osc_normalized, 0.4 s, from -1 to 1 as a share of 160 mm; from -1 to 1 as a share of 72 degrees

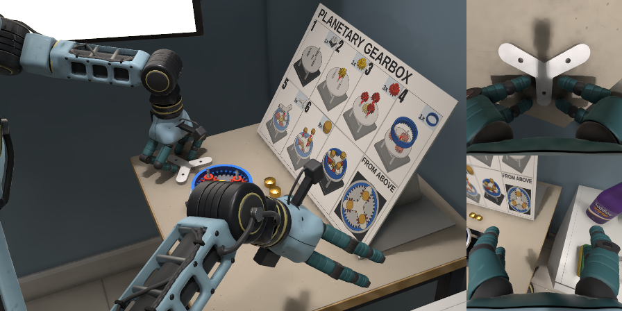R 473 -263 162, 72 15 -68, 21 -98 0, 112, tips 19 -74 127, 19 75 127, -19 74 127, -19 -74 127. L 431 217 -7, 0 0 -100, -93 -38 0, 33, tips 19 25 109, 19 -25 109, -19 -25 109, -19 24 109. Base. Camera 116 -762 763, 33 73 -59, 89 -46 -7

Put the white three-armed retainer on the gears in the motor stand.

[0.000, 0.000, 0.000, 0.000, 0.000, 0.000, -1.00, 0.000, 0.000, 0.000, 0.000, 0.000, 0.000, 0.000, 0.000, 0.000, 0.000, 0.000, 0.000, -0.001, -0.002, -0.008, 0.000, 0.000, 0.000, 0.66, 0.000, -0.053, -0.004, 0.000, 0.048, -0.001, 0.000, 0.048, -0.001, 0.000, -0.051, -0.002, 0.000, 0.000, 0.000]
